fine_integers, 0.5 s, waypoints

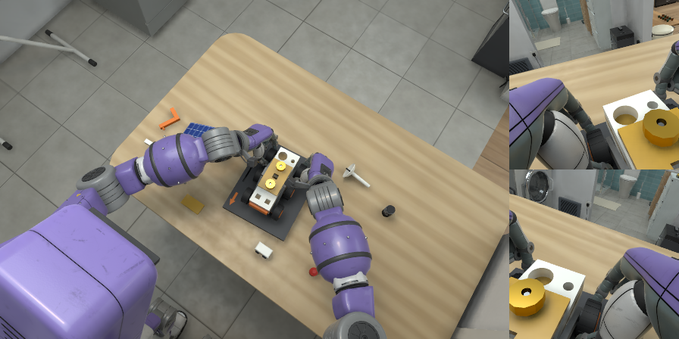R 646 -50 48, -4 37 -93, 100 10 0, 23, tips 15 19 124, 15 71 125, 6 44 69, -10 40 61. L 636 50 48, 4 -37 -93, -100 -10 0, 23, tips 15 -20 124, 14 -72 125, 6 -44 70, -10 -40 62. Base. Camera 271 -150 1058, 28 19 -94, 58 -82 0
64569,-5044,4780,-19075,-20998,-3686,2346,1530,1884,12418,1521,7101,12491,615,4359,6870,-979,4044,6069,63575,5001,4792,21193,-19192,4084,2258,1536,-1998,12432,1449,-7151,12499,647,-4362,6953,-986,-4018,6152,0,0,0

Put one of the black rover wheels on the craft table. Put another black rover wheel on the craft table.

64690,-6731,4899,-19007,-20983,-3664,930,1514,3597,12086,1737,5452,12146,616,4365,6379,-979,4096,5724,63414,6684,4946,21194,-19188,4091,807,1698,-4848,11590,1882,-4454,11676,648,-4362,6518,-986,-4131,5717,0,6,0
